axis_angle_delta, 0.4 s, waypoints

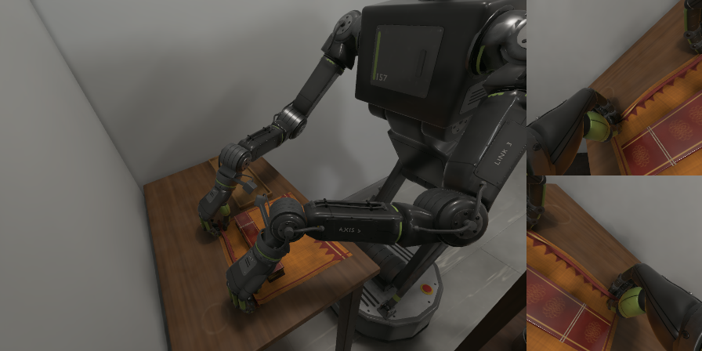R 613 -103 15, -1 0 -100, 100 8 -1, 6, tips 14 36 124, 21 58 125, 4 55 125, -12 53 122, -28 57 110. L 616 111 15, -1 0 -100, -100 10 1, 5, tips 14 -36 125, 21 -56 125, 4 -55 125, -12 -55 122, -28 -57 109. Base. Camera 655 413 549, -29 -75 -60, -88 46 -14

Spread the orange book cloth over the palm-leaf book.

right position: -0.4 -0.1 -0.5; rotation: -0.41 0.91 -0.08 0.5; gripper: 0.0; thumb: 0.0 0.7 0.0; index: 0.0 -0.7 0.0; middle: 0.0 -0.7 0.0; ring: 0.0 -0.6 0.0; little: 0.0 -0.7 0.0
left position: -0.4 0.1 -0.5; rotation: 0.32 0.94 0.11 0.6; gripper: 0.0; thumb: 0.1 -0.9 0.0; index: 0.0 0.8 0.0; middle: 0.0 0.8 0.0; ring: 0.0 0.8 0.0; little: 0.1 0.8 0.0
base: 0.0 0.0 0.0
